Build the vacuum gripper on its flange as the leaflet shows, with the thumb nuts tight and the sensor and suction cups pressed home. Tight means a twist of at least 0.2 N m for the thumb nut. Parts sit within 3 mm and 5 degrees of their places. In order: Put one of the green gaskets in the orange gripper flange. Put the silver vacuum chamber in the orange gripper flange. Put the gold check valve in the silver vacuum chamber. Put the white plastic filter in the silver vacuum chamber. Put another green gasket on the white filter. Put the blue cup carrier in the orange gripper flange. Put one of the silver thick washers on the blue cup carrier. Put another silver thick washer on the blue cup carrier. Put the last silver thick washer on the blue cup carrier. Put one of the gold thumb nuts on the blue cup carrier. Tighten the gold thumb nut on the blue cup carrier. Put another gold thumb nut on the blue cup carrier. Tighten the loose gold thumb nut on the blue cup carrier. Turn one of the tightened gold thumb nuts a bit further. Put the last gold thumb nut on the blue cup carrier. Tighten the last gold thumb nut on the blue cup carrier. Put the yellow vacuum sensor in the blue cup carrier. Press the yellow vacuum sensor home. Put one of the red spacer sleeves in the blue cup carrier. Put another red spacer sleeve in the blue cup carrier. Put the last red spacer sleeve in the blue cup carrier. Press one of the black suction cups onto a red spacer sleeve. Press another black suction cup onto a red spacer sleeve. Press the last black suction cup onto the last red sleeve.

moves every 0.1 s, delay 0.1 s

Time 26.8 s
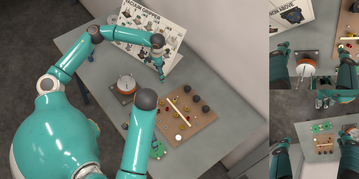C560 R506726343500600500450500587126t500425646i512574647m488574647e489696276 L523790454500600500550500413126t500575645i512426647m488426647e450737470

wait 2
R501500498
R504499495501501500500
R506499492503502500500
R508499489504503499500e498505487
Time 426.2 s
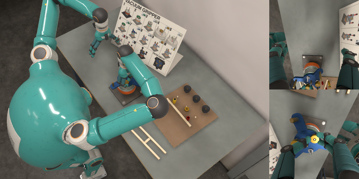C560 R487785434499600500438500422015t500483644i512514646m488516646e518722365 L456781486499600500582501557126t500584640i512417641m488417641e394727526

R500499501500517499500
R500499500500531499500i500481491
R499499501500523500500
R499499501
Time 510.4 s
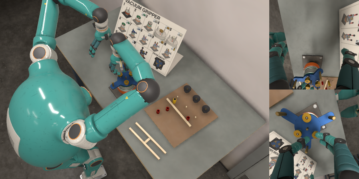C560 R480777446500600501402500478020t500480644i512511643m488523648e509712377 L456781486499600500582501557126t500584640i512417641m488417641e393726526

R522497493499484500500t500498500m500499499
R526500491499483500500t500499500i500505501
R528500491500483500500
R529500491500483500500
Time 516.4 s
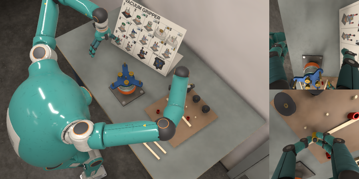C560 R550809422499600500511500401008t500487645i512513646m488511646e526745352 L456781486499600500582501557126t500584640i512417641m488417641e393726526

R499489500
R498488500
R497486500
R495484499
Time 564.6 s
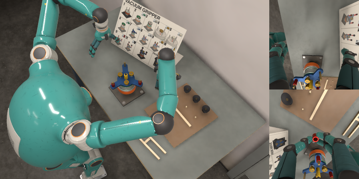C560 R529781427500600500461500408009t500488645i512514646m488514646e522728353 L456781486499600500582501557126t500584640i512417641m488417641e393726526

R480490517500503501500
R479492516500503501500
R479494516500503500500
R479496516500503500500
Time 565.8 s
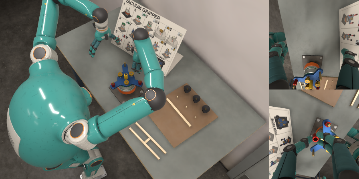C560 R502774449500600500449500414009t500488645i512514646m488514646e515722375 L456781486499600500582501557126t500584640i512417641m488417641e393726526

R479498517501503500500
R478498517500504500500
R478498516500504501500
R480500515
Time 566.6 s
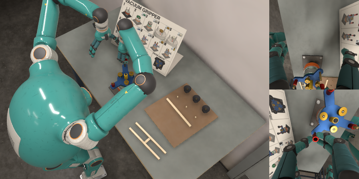C560 R486774462499600500443500418009t500488645i512514646m488514646e507720390 L456781486499600500582501557126t500584640i512417641m488417641e394727526

hold
hold
hold
R500502500
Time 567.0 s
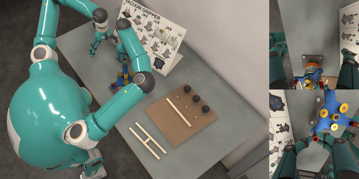C560 R484774463499600500443500418009t500488645i512514646m488514646e506720391 L456781486499600500582501557126t500584640i512417641m488417641e394727526

R500503500
R500504500
R500503500
R500503500
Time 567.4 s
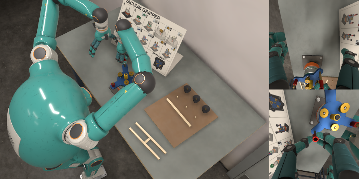C560 R484775463499600500443500418009t500488645i512514646m488514646e506720391 L456781486499600500582501557126t500584640i512417641m488417641e394727526

R500503500
R500503500
R500503500
R500504500
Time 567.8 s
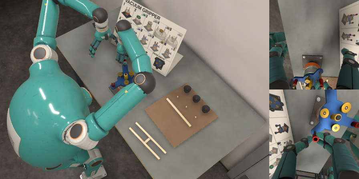C560 R484777463499600500443500418009t500488645i512514646m488514646e507721391 L456781486499600500582501557126t500584640i512417641m488417641e394727526

R500505500
R500507500
R500509500
R500509500t500503499
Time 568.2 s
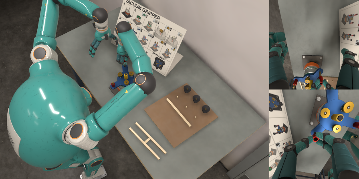C560 R484779463499600500443500418004t500490644i512512646m488512646e507722391 L456781486499600500582501557126t500584640i512417641m488417641e394727526

R500509500
R500508500i500499500
R500507500
R500505499
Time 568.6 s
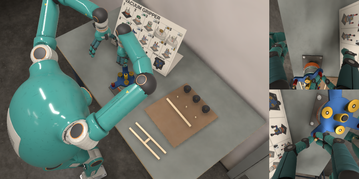C560 R484783463499600501443500418003t500491644i512512646m488512646e508724391 L456781486499600500582501557126t500584640i512417641m488417641e394727526

R500505499
hold
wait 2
R500502499t500499501i500501500m500501500
R500500499t500488502i500510501m500510501
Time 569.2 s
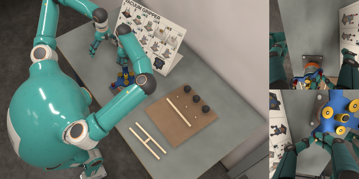C560 R484783463499600501443500418002t500492643i512511646m488511645e508724391 L456781486499600500582501557126t500584640i512417641m488417641e394727526

R500497499t500478502i500519501m500519501
R500494500t500476501i500521500m500521501
R500488500i500515500
R501484499500501499500
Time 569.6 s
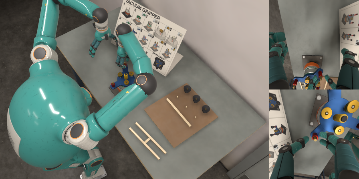C560 R484782463499600500443500418035t500473646i512526647m488526646e508724391 L456781486499600500582501557126t500584640i512417641m488417641e394727526

R508480494500502499500
R517480488500502500500
R526488481500503500500
R533497476500504500500
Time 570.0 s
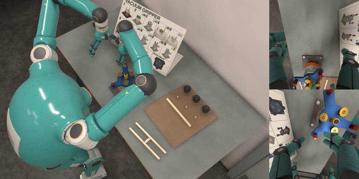C560 R486776461500600500442500419051t500465645i512533647m488533647e508720388 L456781486499600500582501557126t500584640i512417641m488417641e393727526

R535502474500504500500
R534502474500504500500
R534501474500505500500
R534502474499505500500
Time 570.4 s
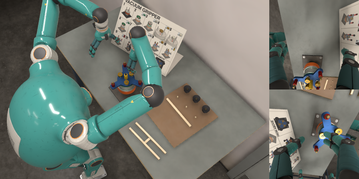C560 R502774449500600501437501423051t500465645i512533647m488534647e515721375 L456781486499600500582501557126t500584640i512417641m488417641e393727526

R533502475499504500500
R534502476500504500500
R535504478500505500500e506503477
R537506483500504500500
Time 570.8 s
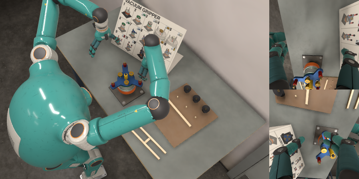C560 R517775438499600501432500427051t500465645i512533647m488534647e519724363 L456781486499600500582501557126t500584640i512417641m488417641e393727526

R539510493500504500500
R540514501499504500500
R539515506500504499500
R538516507500504499500
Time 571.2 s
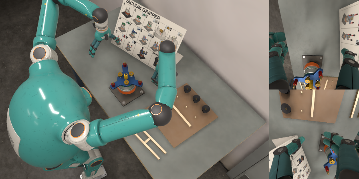C560 R533779434499600500427499431051t500465645i512533647m488534647e521727361 L456781486499600500582501557126t500584640i512417641m488417641e393726526

R538516507500504500500
R539515508500504499500
R540516508500504499500
R539516508500504499500
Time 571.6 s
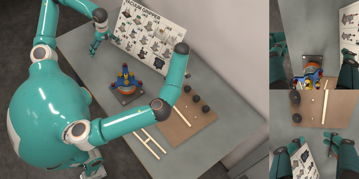C560 R550786437499600500423499436051t500465645i512533647m488534647e521733368 L456781486499600500582501557126t500584640i512417641m488417641e393726526

R535517507500504499500
R532518506500503499500
R524526502500502499500
R515535498
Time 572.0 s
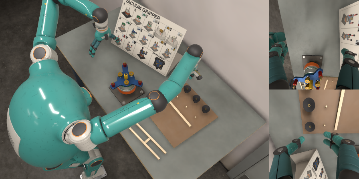C560 R565793440499600500420499440051t500465645i512533647m488534647e518741382 L456781486499600500582501557126t500584640i512417641m488417641e394726526

R508531497
R503518499
R500508501
hold
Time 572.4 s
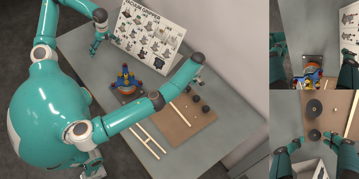C560 R570805439500600500419500441051t500465645i512533647m488534647e518748385 L456781486499600500582501557126t500584640i512417641m488417641e393726526

hold
hold
R501504499
R501508499
R501511500
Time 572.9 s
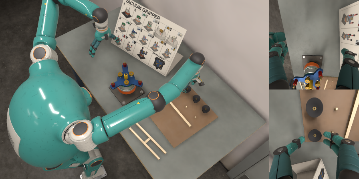C560 R570806439500600500419500441051t500465645i512533647m488534647e519748384 L456781486499600500582501557126t500584640i512417641m488417641e393726526

R500510500
R500508500
R500506500
R500504500
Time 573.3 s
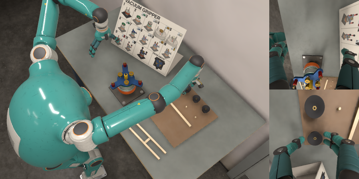C560 R570810439500600500419500441051t500465645i512533647m488534647e519750384 L456781486499600500582501557126t500584640i512417641m488417641e393726526

hold
hold
Rt500504500i500496500m500496500
Rt500505500i500495500m500495500
Ri500495500
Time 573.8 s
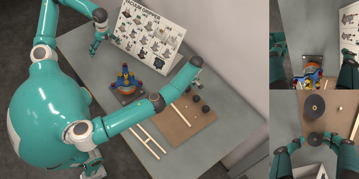C560 R570811439500600500419500441048t500467645i512532647m488532647e519751384 L456781486499600500582501557126t500584640i512417641m488417641e393726526

Rt500505500i500495500m500495500
Rt500505500i500495500m500495500
Ri500495500m500495500
Rt500505500i500495500m500495500
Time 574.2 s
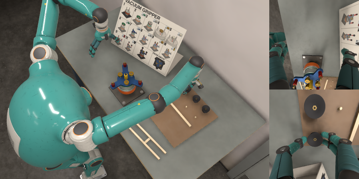C560 R570811439500600500419500441036t500473645i512526647m488526647e519751384 L456781486499600500582501557126t500584640i512417641m488417641e393726526

Rt500505500i500495500m500495500
Rt500499500i500498500m500500499
Rt500503499i500498499m500497499
Rt500506498i500496499m500495499
Rt500508498m500495499
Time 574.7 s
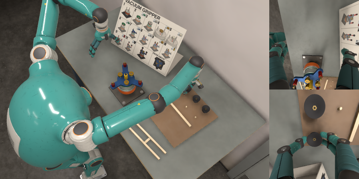C560 R570811439500600500419500441034t500473646i512524647m488525646e519751384 L456781486499600500582501557126t500584640i512417641m488417641e393726526

Ri500495499
Rm500495499
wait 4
R500499500
R500498500
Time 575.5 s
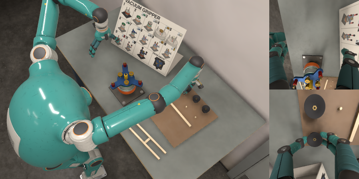C560 R570811439500600500419500441032t500475645i512523647m488524647e519751384 L456781486499600500582501557126t500584640i512417641m488417641e393726526

R500495500
R500493500
R498490499
R495487499
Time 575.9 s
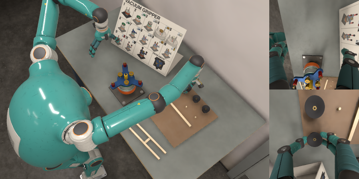C560 R570810439500600500419500441032t500475645i512523647m488524647e519750384 L456781486499600500582501557126t500584640i512417641m488417641e393726526

R493482499
R490479499
R486480498
R483482498
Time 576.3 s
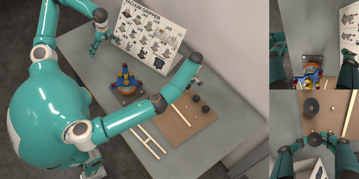C560 R567802438500600500419500441032t500475645i512523647m488524647e520745380 L456781486499600500582501557126t500584640i512417641m488417641e393726526

R481484498500499501500
R480484498e502484484
R479486498500499500500 Le500500500
R479487497500499500500
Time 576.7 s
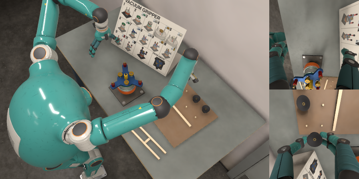C560 R559795438500600500420500440032t500475645i512523647m488524647e522739373 L456781486499600500582501557126t500584640i512417641m488417641e394727526

R480482498
R479491497500499501500
R480486498500499501500
R479485498500499501500
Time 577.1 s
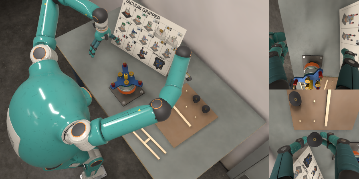C560 R550789437500600501421501439032t500475645i512523647m488524647e522733367 L456781486499600500582501557126t500584640i512417641m488417641e393726526

R479486498
R480486498500498500500
R480486499
R479486499
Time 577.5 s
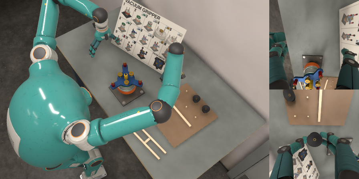C560 R541783436500600501422501438032t500475645i512523647m488524647e521728363 L456781486499600500582501557126t500584640i512417641m488417641e393726526

R479486498
R480486497500499501500
R479487498499498501500
R478488498
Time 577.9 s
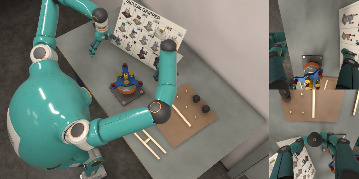C560 R532777435500600501423500437032t500475645i512523647m488524647e520725361 L456781486499600500582501557126t500584640i512417641m488417641e393726526

R477490499500499500500
R477492499
R476494499
R476496499
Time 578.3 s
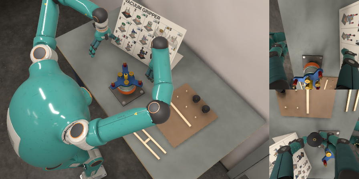C560 R524773435500600501424500436032t500475645i512523647m488524647e519721360 L456781486499600500582501557126t500584640i512417641m488417641e393726526

R475497500
R475498500
R477500500
R480502499
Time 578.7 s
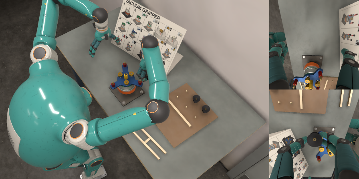C560 R513771434500600500424500436032t500475645i512523647m488524647e518719360 L456781486499600500582501557126t500584640i512417641m488417641e393726526

R484504499
R489504500
hold
hold
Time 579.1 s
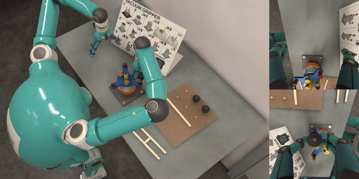C560 R504772434500600500424500436032t500475645i512523647m488524647e517719360 L456781486499600500582501557126t500584640i512417641m488417641e393726526

R500500500
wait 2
R500502499
R500504499499500499500
R500504499
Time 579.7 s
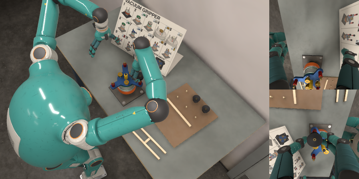C560 R504773434500600500424500436032t500475645i512523647m488524647e517719360 L456781486499600500582501557126t500584640i512417641m488417641e393726526

R499502500500500499500
R500500500
hold
hold
